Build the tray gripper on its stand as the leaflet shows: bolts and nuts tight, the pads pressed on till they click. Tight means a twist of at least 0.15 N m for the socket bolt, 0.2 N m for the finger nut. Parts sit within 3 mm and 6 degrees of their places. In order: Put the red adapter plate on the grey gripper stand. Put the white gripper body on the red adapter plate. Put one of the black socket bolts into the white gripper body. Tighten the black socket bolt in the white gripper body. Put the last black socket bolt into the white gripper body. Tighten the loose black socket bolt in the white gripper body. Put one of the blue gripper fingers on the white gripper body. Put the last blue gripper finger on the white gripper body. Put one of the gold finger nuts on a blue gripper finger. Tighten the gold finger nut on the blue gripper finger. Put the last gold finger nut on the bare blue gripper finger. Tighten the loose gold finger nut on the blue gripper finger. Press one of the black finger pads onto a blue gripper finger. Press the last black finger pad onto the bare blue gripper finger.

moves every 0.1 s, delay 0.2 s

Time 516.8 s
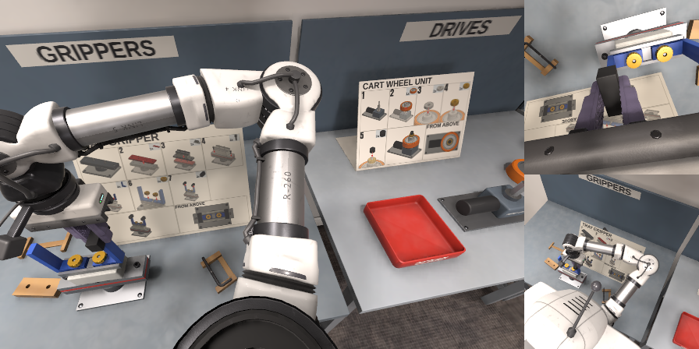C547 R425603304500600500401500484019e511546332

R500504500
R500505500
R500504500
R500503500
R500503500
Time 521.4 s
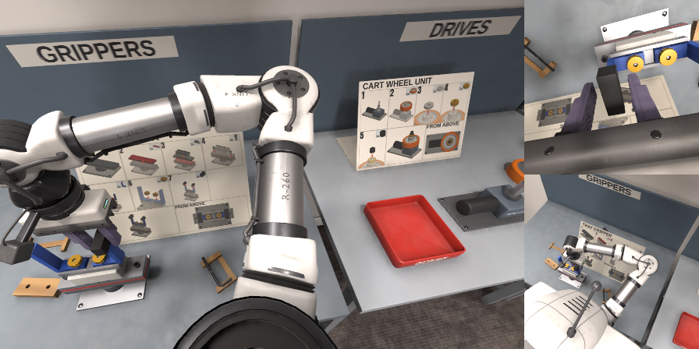C547 R425605304500600500401500484039e511548333

R499484501500501500506
R500481501501502500500
R500479502501503500506
R501479505502506500500
R502480508503510500505e501489495
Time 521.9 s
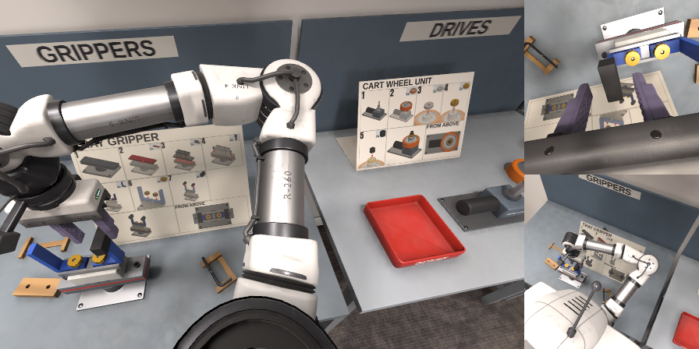C547 R425597304500600501401500486056e511544331

R502482510504513499500e499496499
R502483511505515499505e498497499
R502484511505516499500e499491496
R502483511505516500500
R503482512505516500500
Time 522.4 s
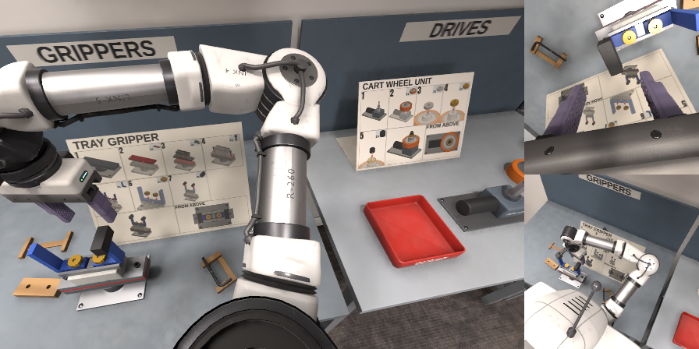C547 R426586309502600508401501511066e511539329

R503484511505515499500e499487494
R502486510505513499500e495497499
R501489508504510499500e495502502
R500492506502507500500
R500496503501504500500
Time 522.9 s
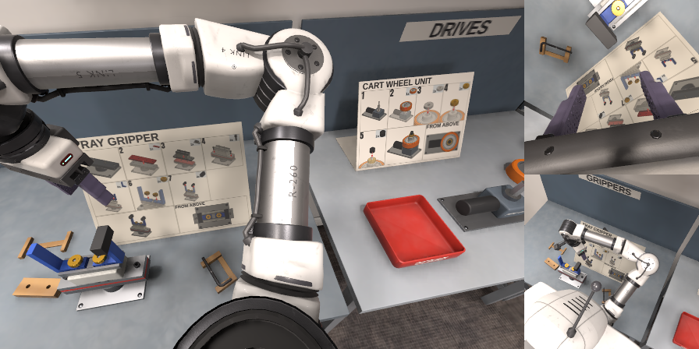C547 R427579314505599515406500534066e510535328

R500499501
hold
hold
R500500500 B501502500
B504507500
B509515500
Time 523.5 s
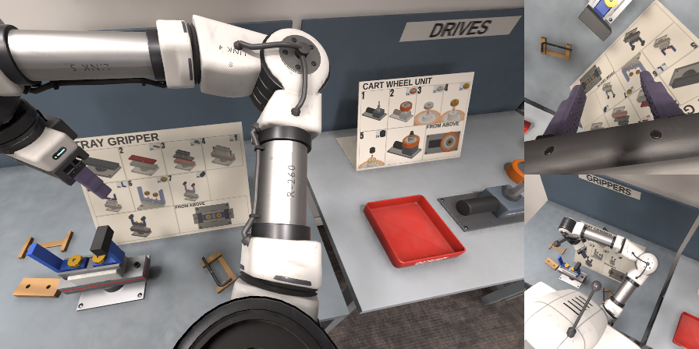C547 R427577316506598516408500539066e510534327

B513524500
B517531501
B519535501
B521537500
B521538500
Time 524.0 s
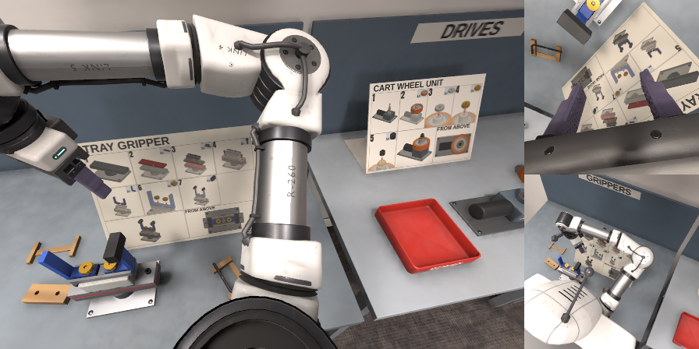C547 R427577316506598516408499539066e510535327

B521538501
B519535501
B517530500
B513523500
B509516500
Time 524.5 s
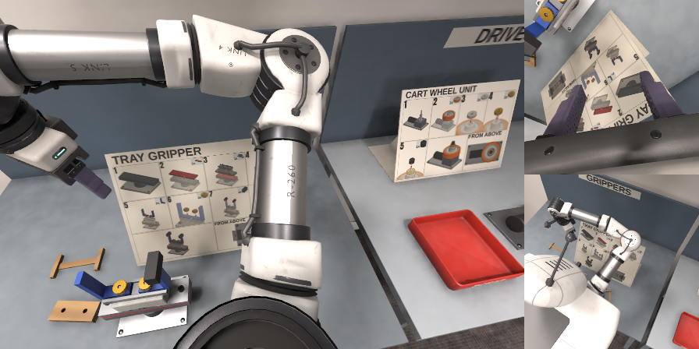C547 R427577315506598516408500539066e510534327

B504508500
hold
hold
hold
hold
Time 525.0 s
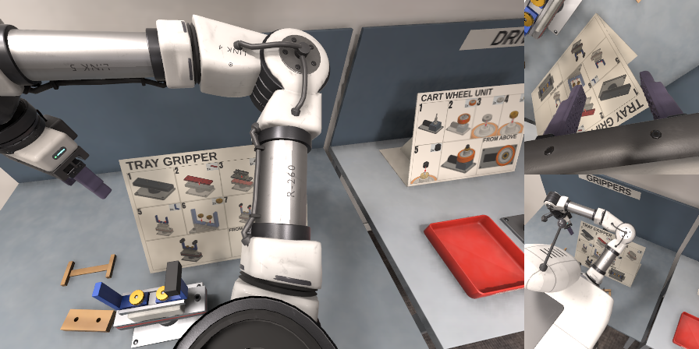C547 R427577316506598516408500539066e510534327

hold
hold
R501500505
R501500511
R501500520
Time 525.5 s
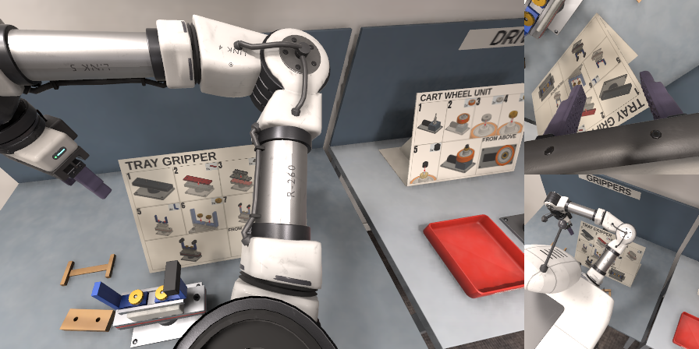C547 R427577316506598516408499539066e510535328

R501500528
R500500536
R500500540
R500499541
R501499540
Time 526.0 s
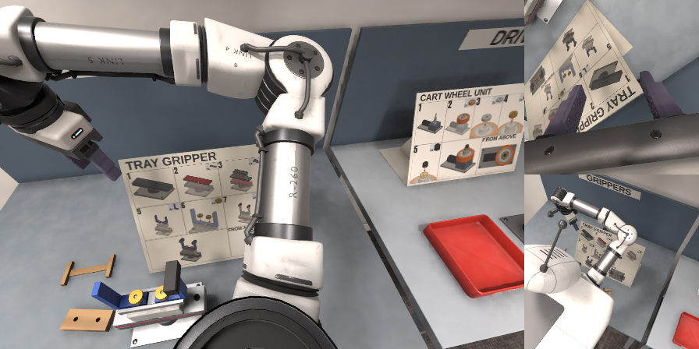C547 R427577332506599516408500539066e512538329

R501499540
R501500540
R502500540
R502500540
R502500541
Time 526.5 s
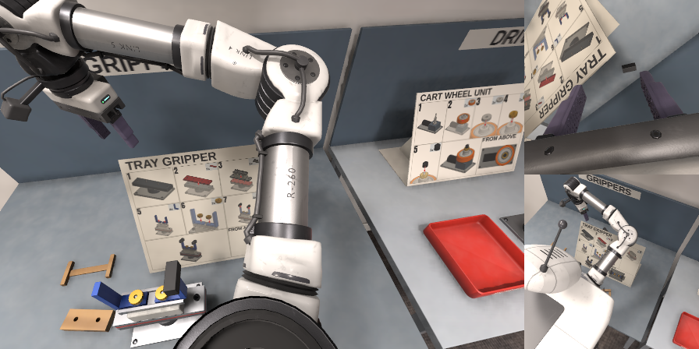C547 R428577353506599516408500539066e511541330

R502500540
R501500540
R502502539
R501508533
R502516526
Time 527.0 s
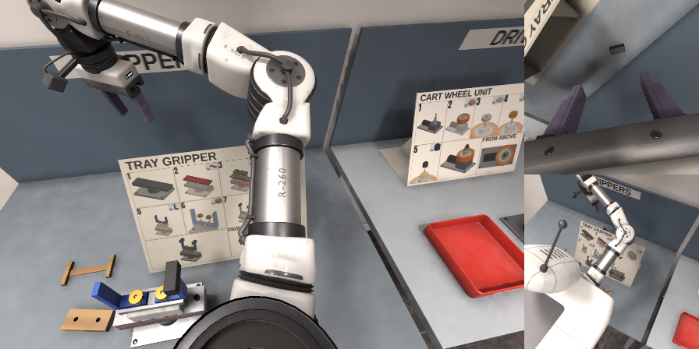C547 R429577373506599516408500539066e506543332

R502525517
R504532511
R505536506
R505538505
R504540504
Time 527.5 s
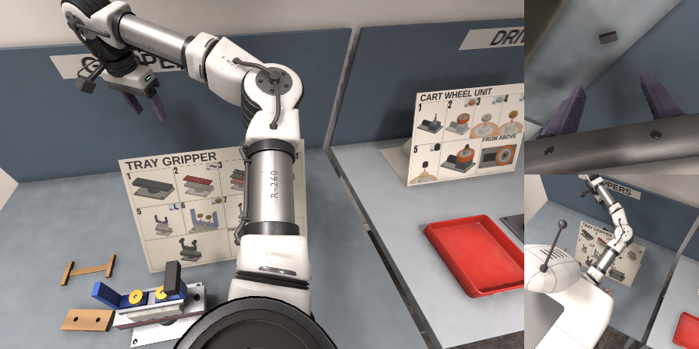C547 R431591384506599516408500539066e506550334

R503540504
R503537504
R503532503
R503523502
R502515501
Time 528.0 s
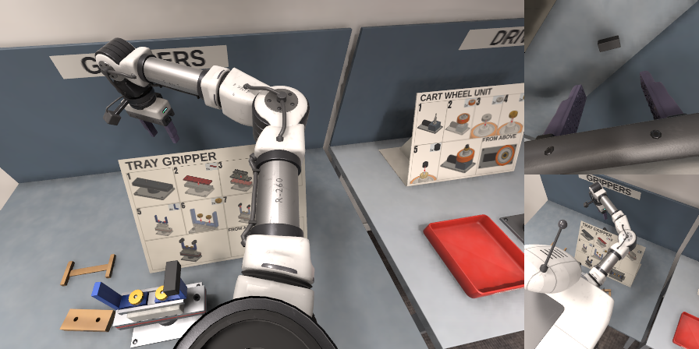C547 R433609386506598516408500539066e510559336

R501507501
hold
hold
hold
Re499493499
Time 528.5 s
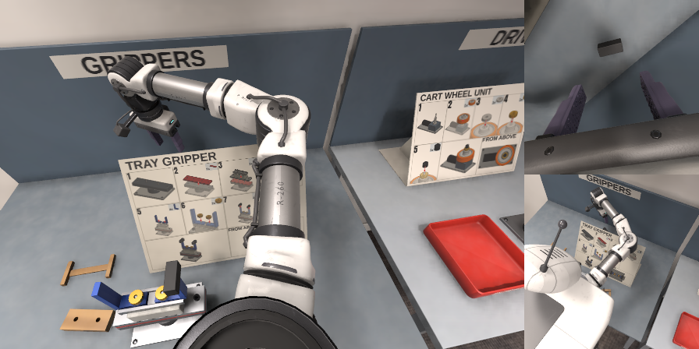C547 R434615386506598516408500539066e511561336

Re497480497
Re495468494
Re493462491
R500500500500500500500e490463490
Re488466489
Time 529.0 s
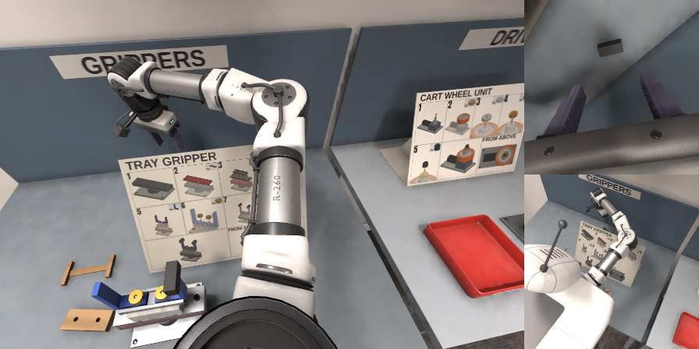C547 R433615386507598516408500539066e509550334

Re486468488
Re485470487
Re483472487
Re484477488
hold
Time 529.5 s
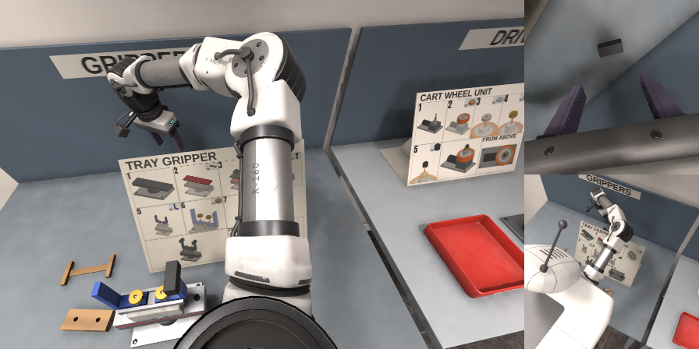C547 R433615386507598516408500539066e501533327

hold
hold
R501504501
R501508501
R501516502e505514508
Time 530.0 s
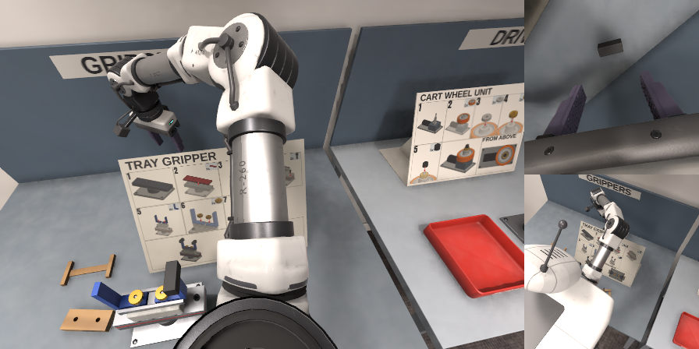C547 R433616386506598516408500539066e499530326

R501522503e508523512
R502528504e509529514
R502530505500499500500e509533514
R503532505e509536514
R503532505e507531510
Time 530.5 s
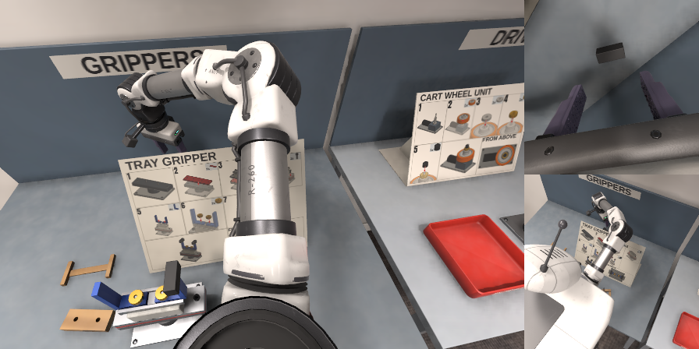C547 R434628388507599516408500538066e503543332

R502529504e501522507
R501525502
R500518501500499500500
R500512501
hold
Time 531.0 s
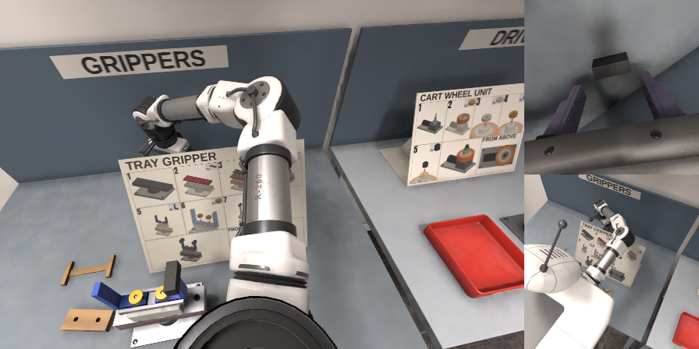C547 R435642390506599516407500537066e504554335

R500502500
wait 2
R499501500500500500497
R499503500500500500494
R499507499
R499510499501501500500
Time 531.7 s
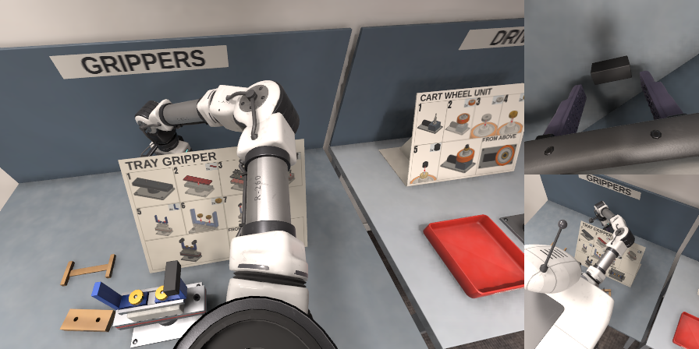C547 R435644390506599516407500537064e503555336

R499512499
R499513499
R500513500
R500511500
R500508501
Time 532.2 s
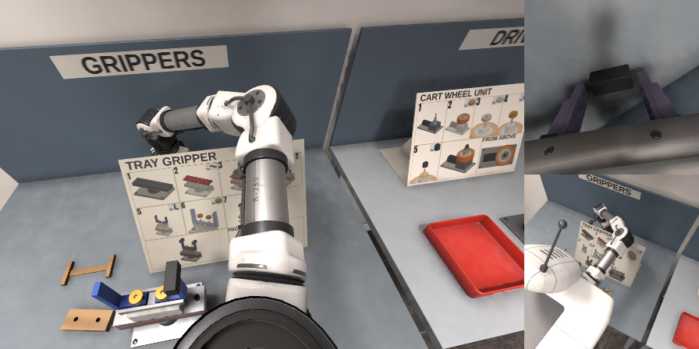C547 R435650389507598516407500538060e502558336

R500505500
hold
hold
hold
R500500500500500500460
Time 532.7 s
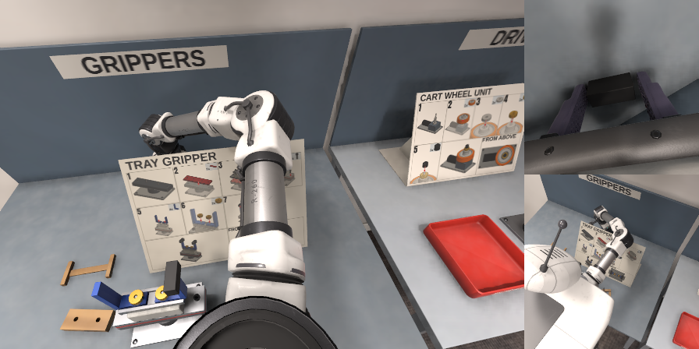C547 R435653389506598517407500538060e502560336

R500500500500500500460
R500500500500500500460
R500500500500500500460
R500500500500500500490
R500500500500500500490
R500500500500500500490
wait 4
R500497500
R500493500
R500487500
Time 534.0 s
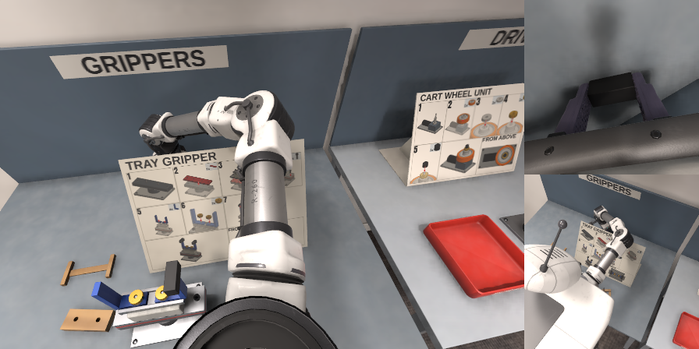C547 R435653389506598517407500538049e502560336

R500482500
R499476499
R499472499
R499467499
R499463498
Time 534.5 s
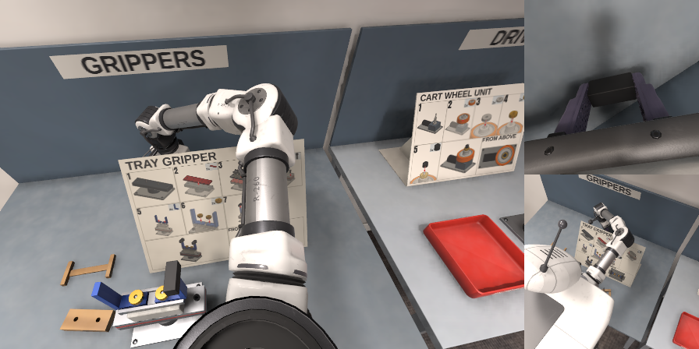C547 R434643389506598517407500538049e504554335

R498461498
R497460498e502485495
R498459498e504491497
R498458498e505495498
R497459497e503500500
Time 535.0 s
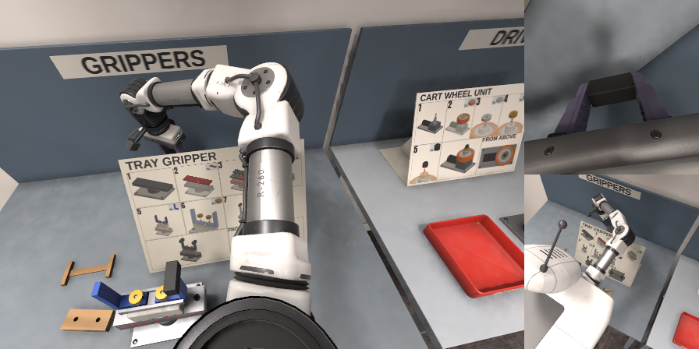C547 R433621388506598517407500538049e506545333

R496460497e501502501
R497461498e499496499
R498461498e497495499
R498460497e495495499
R497461498
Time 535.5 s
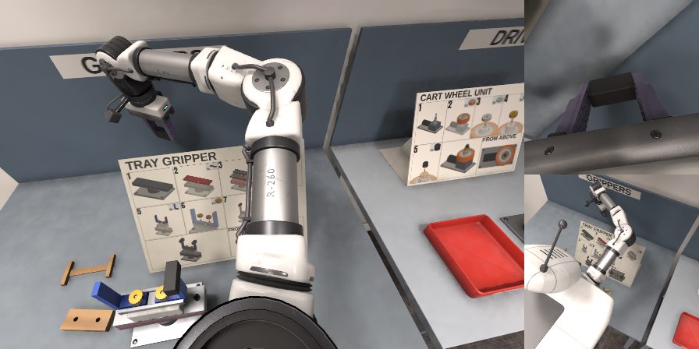C547 R432599387506598517407500538049e506544332

R497461497
R497463495
R496469490499500500500
R495476483
R495485474
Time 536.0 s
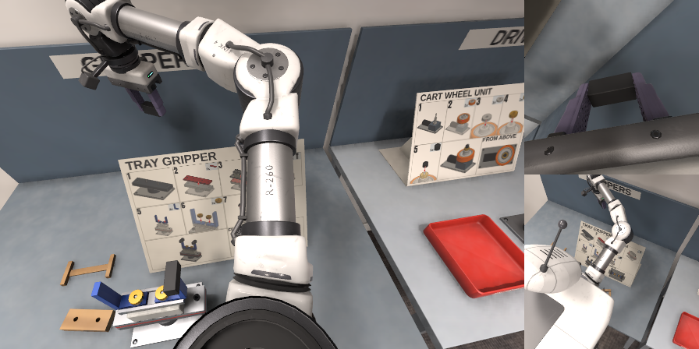C547 R430579384506599516407500538049e503537329

R494492466e508496498
R494496462e509503501
R493498461e507501500
R493499461500501500500e505496498
R493500460500502500500
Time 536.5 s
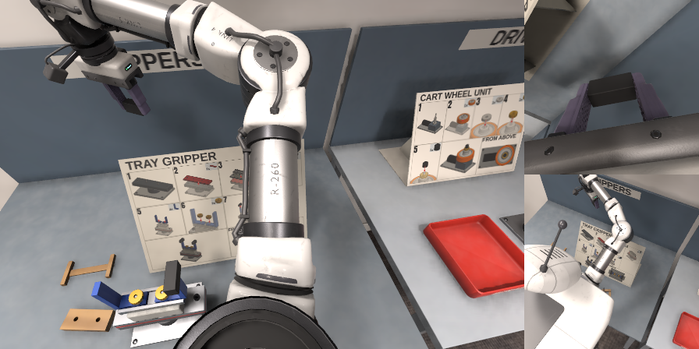C547 R427575367506599516407500538049e507535328

R496501460499504500500
R498502460499506499500e502500500
R500502459499509500500e501506503
R501503458500512500500e501502501
R503503459500514500500
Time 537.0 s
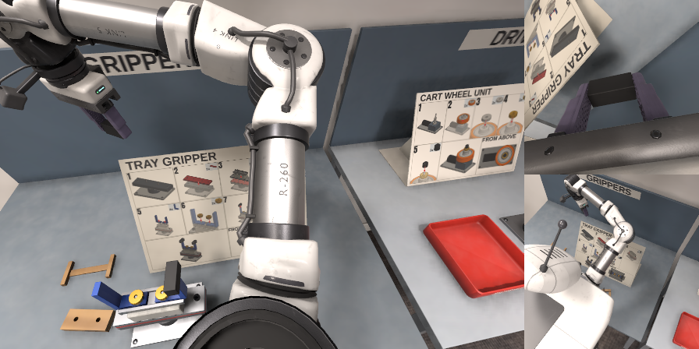C547 R425575347508598516410500544049e508534327

R503503459500514500500
R504505460499515500500e499495497
R505506461499516500500e497505503
R506508462499516500500e496505503
R506510462499517500500e497500500
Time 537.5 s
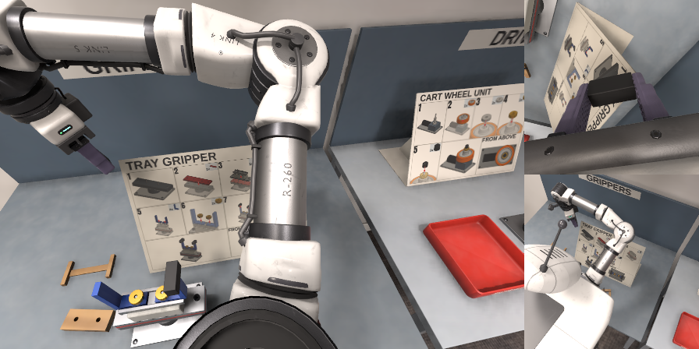C547 R426577326511598514425500566049e509533327

R506510461500518499500e494503502
R507510460500518500500e493505503
R506511461499518500500
R506511461499518500500e492500501
R507511462500519500500e490506503
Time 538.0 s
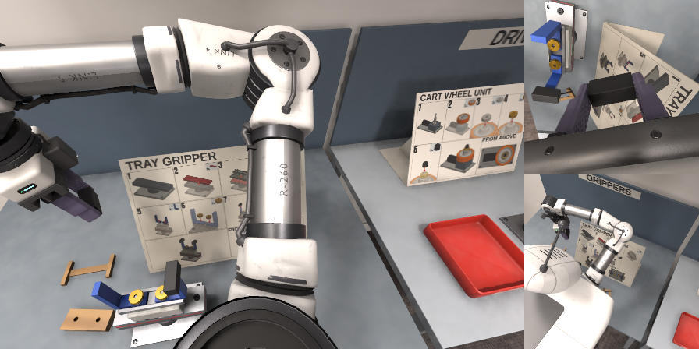C547 R430582305515598509450500586049e506533327

R507512463500518500500e488510505
R505513468499515500500e486512506
R504513473499512500500e488507504
R503514481500509500500
R501514490500505500500
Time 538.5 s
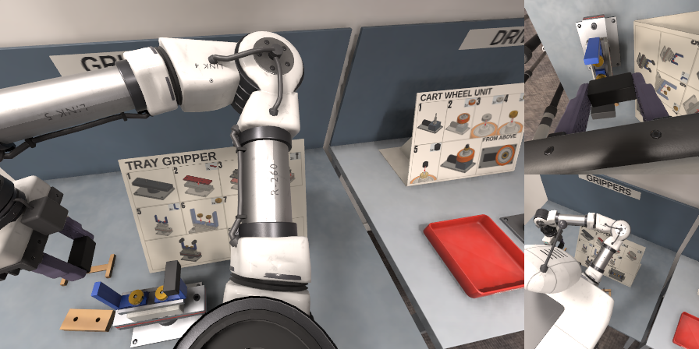C547 R433590285517598504480500598049e500537329

R501511496
R500507500
R500503501
hold
R500500500
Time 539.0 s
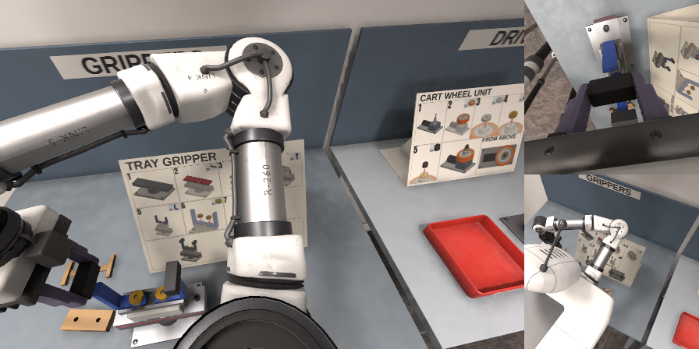C547 R433595282518598503485500599049e499538330

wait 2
R500502500
R500505499
R500506499
R499505499
R499505500
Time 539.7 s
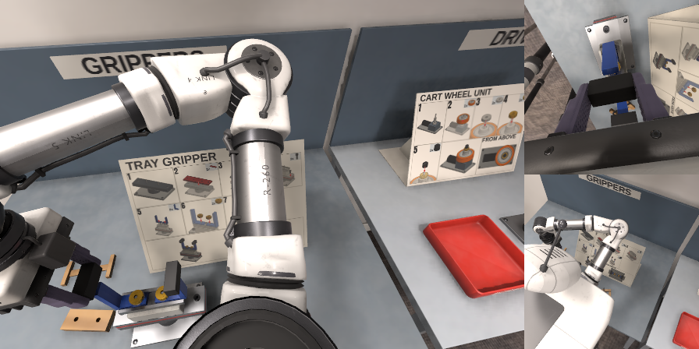C547 R433596282518598503484500599049e499538330

R499505500
R499505500
R500505499
R500505499
R500504500
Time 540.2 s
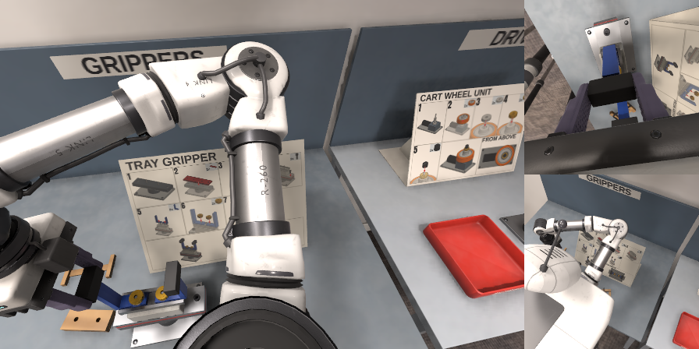C547 R433599281518598503484500599049e498539330

R500504500
R500504500
R500504500
R500504500
R501505500
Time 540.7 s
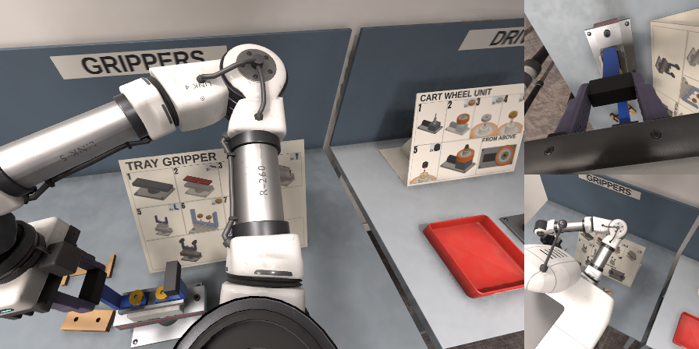C547 R433601282517598503484500599049e497540331

R500500500500500500500
hold
hold
R501500500
hold
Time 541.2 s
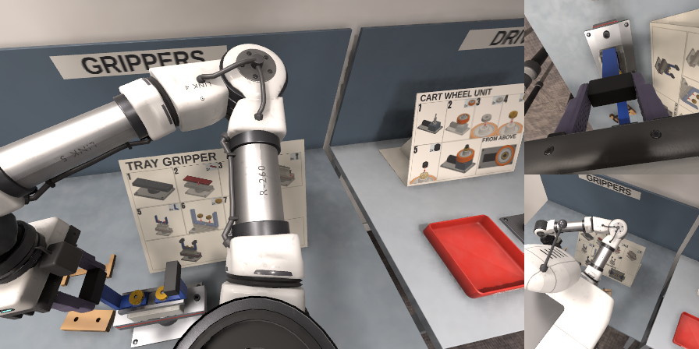C547 R433601282517598503485500599049e498540331

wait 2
R501501499
R501502499
hold
R501503500499500499500
hold
R501503499
hold
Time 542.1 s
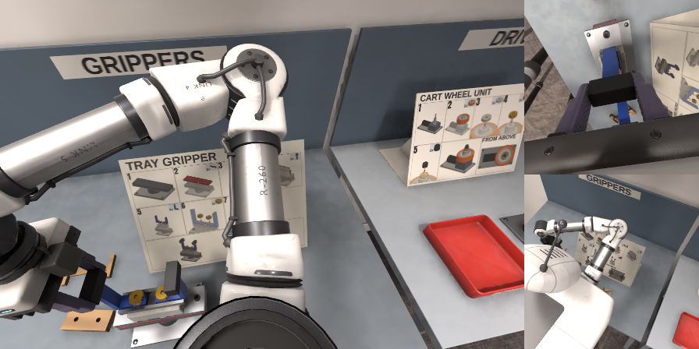C547 R433601282517598503485500599049e498540331

R501503500
hold
R502502500
R503503499
hold
R502503498
R502502497
hold
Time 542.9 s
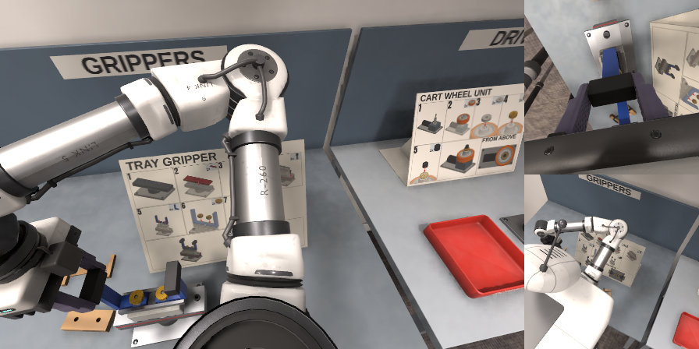C547 R433601282517599503485499599049e498540331

R502503498
R501503497
R500503498
hold
R501503499
R500503500
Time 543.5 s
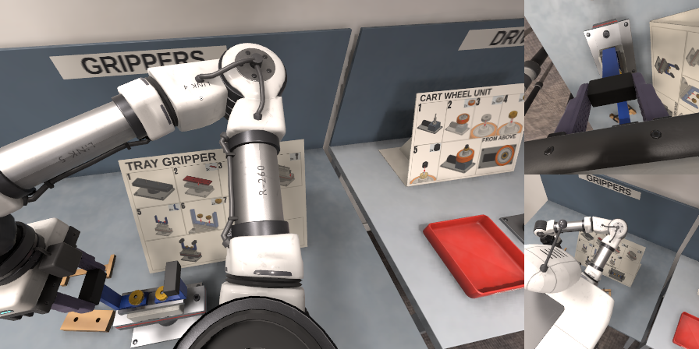C547 R433601282518598503485499599049e497540330

hold
R501502500
R501500500
R501501500
R501503500
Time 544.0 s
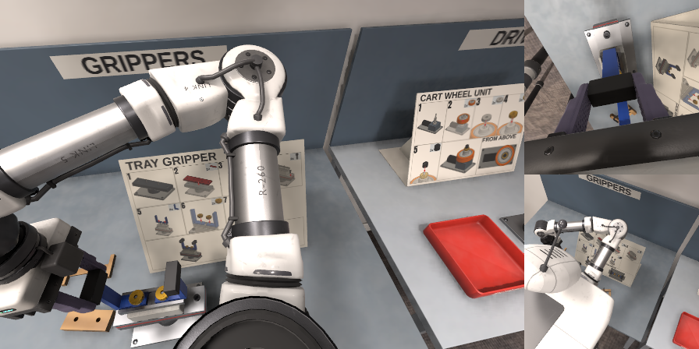C547 R433602282518598502485500599049e498540331

R500504500
R500504500
R500504500
R500504500
R500504500
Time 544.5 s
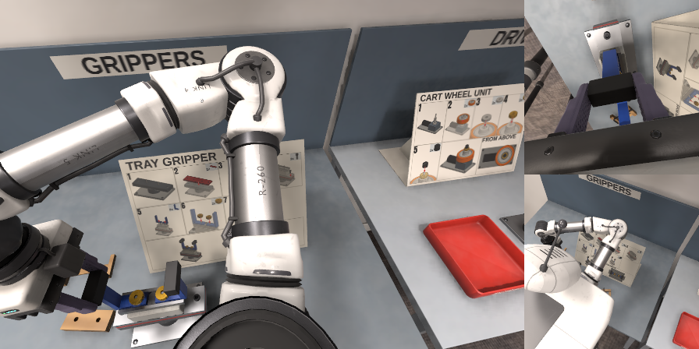C547 R433604282518598502485500599049e497541331

R500504500
R500504500
R500504500501500500500
R501505500
hold
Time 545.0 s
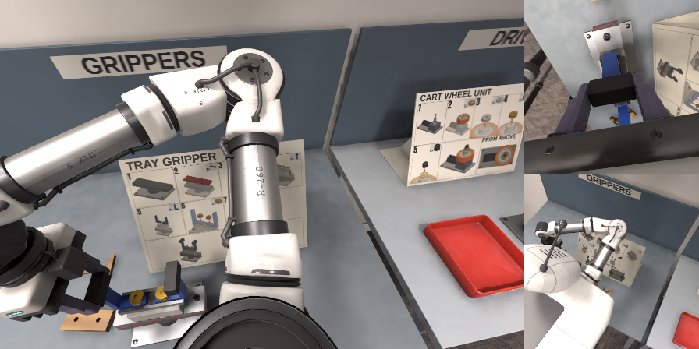C547 R433605282518598503485500599049e497541331

R500505500
R500505500500500500500
hold
R500504500
R500504500499500500500
R500500500500500500500
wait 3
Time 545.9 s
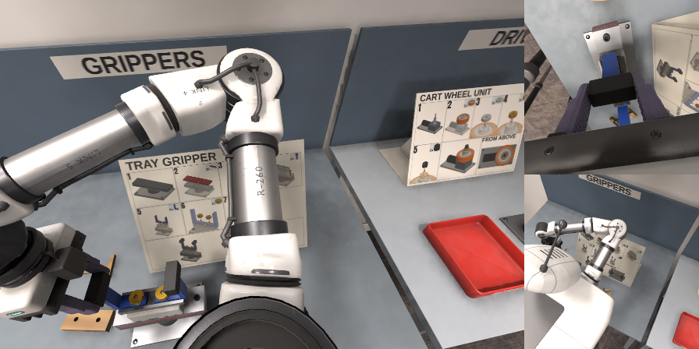C547 R433605282518598503485500599049e497541331

hold
R500501500
R500502500
R500503500
hold
R500504500
R500505500
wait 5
R500504500
R500503500
R500501500
hold
R500499500
hold
R500498500
hold
hold
hold
hold
R500499500500500500517
R500500500500500500518
hold
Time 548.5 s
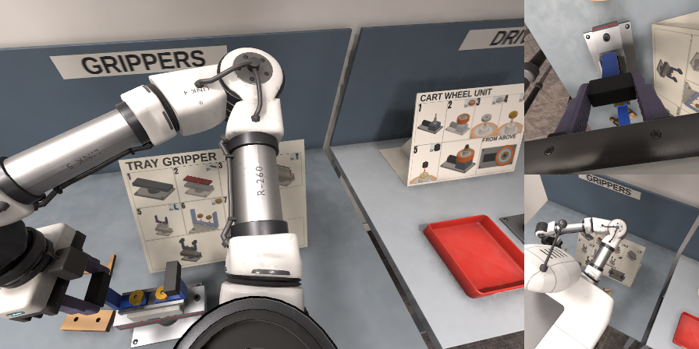C547 R433605282517598503485500599049e497541331

hold
hold
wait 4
R500498500500500500512
R500494500500500500522
R501488500
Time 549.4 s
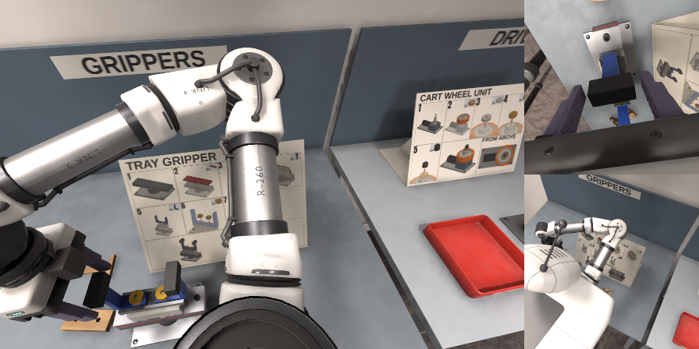C547 R433605282518598503485500599067e497541331

R501483500500500500524
R500478500
R498475500500499501510
R495473500500498502500
R493473500499498503500
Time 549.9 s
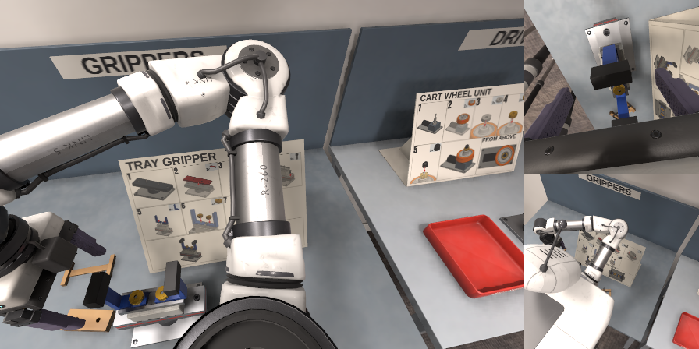C547 R432595282517599503484500599109e498537329

R490471500499497503500
R489471501499496504500
R489473500499496504500
R490477499499497504500
R492483499499498503500
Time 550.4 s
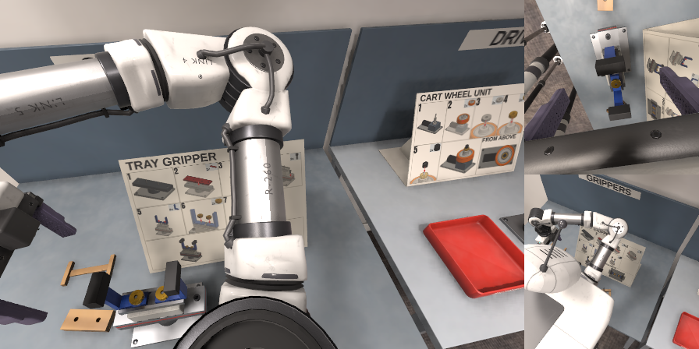C547 R427580282510599502478500598109e498534328

R494489499
R497494500500499501500
hold
R501500500500500500500
R500501500
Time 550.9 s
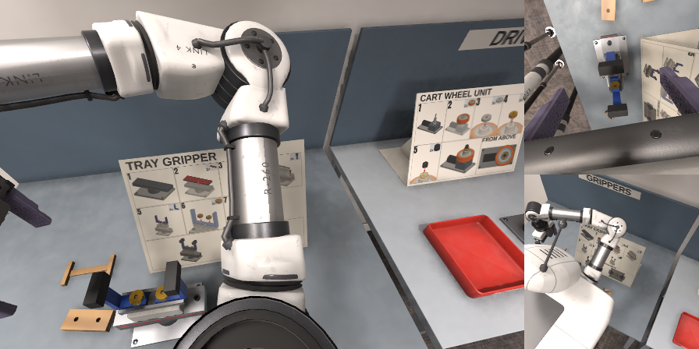C547 R425575282506600502476500597109e497532327

hold
hold
hold
hold
hold
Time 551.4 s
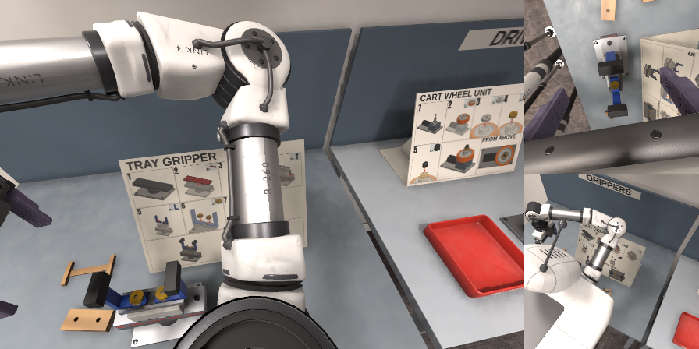C547 R425575282507600502476500597109e497532327

hold
hold
hold
hold
hold
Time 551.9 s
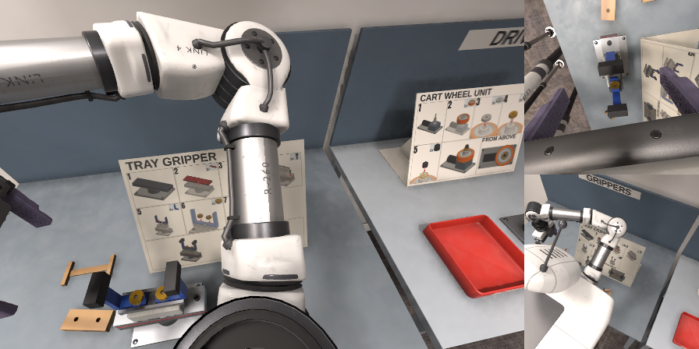C547 R425575282507600502476500597109e497532327

done
